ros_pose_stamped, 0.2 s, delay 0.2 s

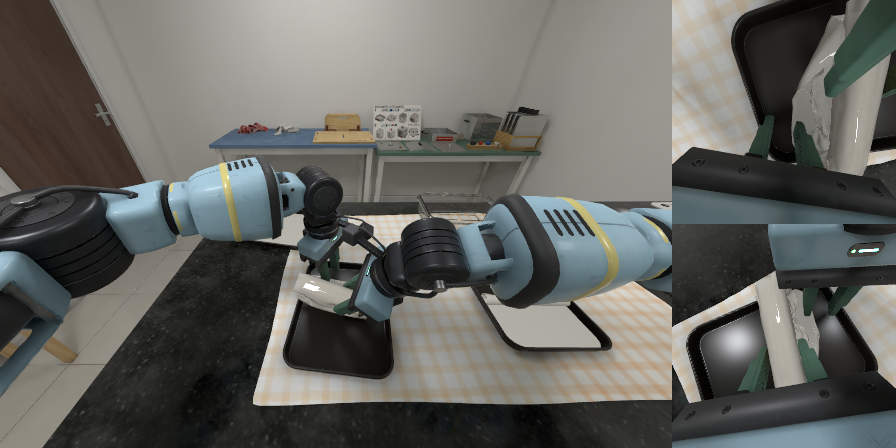R 481 -17 38, 30 49 -82, 92 -36 13, 39. L 568 14 19, 4 -9 -100, -84 54 -8, 28. Base. Head 0 35. Camera 212 0 399, 82 0 -57, 0 -100 0
right_pose: {position: {x: 0.4809, y: -0.0173, z: 0.0378}, orientation: {x: -0.776, y: -0.554, z: -0.278, w: 0.117}}
right_gripper: {position: 0.0389}
left_pose: {position: {x: 0.5678, y: 0.0140, z: 0.0192}, orientation: {x: 0.476, y: -0.878, z: 0.049, w: 0.004}}
left_gripper: {position: 0.0283}
base: {forward: 0.0000, left: 0.0000, turn_left: 0.000}
head: {pan: 0.001, tilt: 0.612}

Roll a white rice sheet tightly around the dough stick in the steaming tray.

right_pose: {position: {x: 0.4722, y: -0.0163, z: 0.0457}, orientation: {x: -0.750, y: -0.576, z: -0.322, w: 0.051}}
right_gripper: {position: 0.0371}
left_pose: {position: {x: 0.5688, y: 0.0143, z: 0.0162}, orientation: {x: 0.476, y: -0.878, z: 0.049, w: 0.003}}
left_gripper: {position: 0.0285}
base: {forward: 0.0000, left: -0.0001, turn_left: 0.000}
